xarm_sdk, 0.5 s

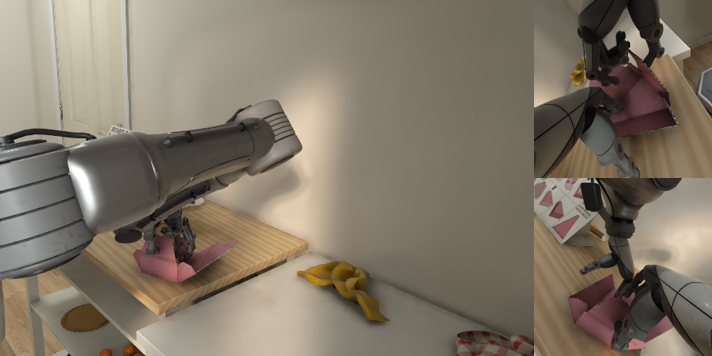R 595 84 80, 21 2 -98, 97 12 21, 30, tips 14 18 122, 16 82 123, 7 47 80, -11 43 72. L 662 147 26, -1 14 -99, -14 98 14, 104, tips 9 10 133, 25 -110 136, 7 -111 135, -12 -113 131. Base. Camera -103 -596 527, 84 48 -27, 51 -86 6
right.set_servo_cartesian([595.1, 84.2, 79.9, 168.0, 0.4, 96.7])
right.set_gripper_position(245)
right.move_thumb(14.4, 18.3, 122.0)
right.move_index(16.4, 82.2, 123.2)
right.move_middle(6.5, 46.5, 80.4)
right.move_ring(-10.7, 43.4, 71.8)
left.set_servo_cartesian([661.6, 146.7, 26.0, 171.8, 0.5, -171.7])
left.set_gripper_position(850)
left.move_thumb(8.8, 9.9, 132.9)
left.move_index(24.8, -110.4, 135.5)
left.move_middle(6.6, -110.9, 135.3)
left.move_ring(-11.7, -112.7, 131.1)
base.move(0.0, 0.0, 0.0)

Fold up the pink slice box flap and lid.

right.set_servo_cartesian([607.9, 88.4, 77.9, 171.9, 0.0, 96.7])
right.set_gripper_position(229)
right.move_thumb(14.4, 20.3, 122.0)
right.move_index(15.9, 83.7, 123.6)
right.move_middle(6.5, 46.4, 80.4)
right.move_ring(-10.7, 43.5, 72.1)
left.set_servo_cartesian([660.4, 149.7, 18.6, 169.9, -0.1, -171.6])
left.set_gripper_position(846)
left.move_thumb(9.2, 10.1, 132.9)
left.move_index(24.4, -112.6, 135.3)
left.move_middle(6.5, -109.3, 138.2)
left.move_ring(-11.7, -112.9, 131.0)
base.move(0.1, 0.0, 0.0)
